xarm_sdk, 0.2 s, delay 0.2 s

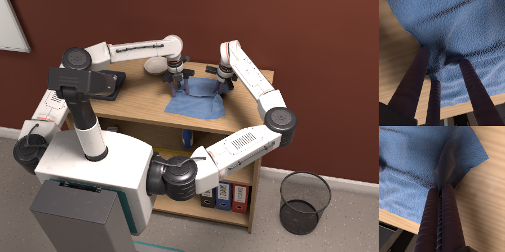R 694 -244 438, 13 22 -97, 87 -49 1, 8. L 695 -68 402, -1 -7 -100, -11 -99 7, 54. Camera -610 -492 1731, 63 19 -75, 23 -97 -6
right.set_servo_cartesian([694.2, -244.4, 437.7, 179.5, -15.0, 61.1])
right.set_gripper_position(61)
left.set_servo_cartesian([694.8, -68.1, 402.0, 175.8, 0.3, -6.3])
left.set_gripper_position(393)

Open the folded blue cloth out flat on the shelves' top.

right.set_servo_cartesian([694.2, -244.5, 438.0, 179.5, -15.0, 61.1])
right.set_gripper_position(30)
left.set_servo_cartesian([694.2, -68.7, 392.9, 175.9, -0.2, -5.8])
left.set_gripper_position(371)
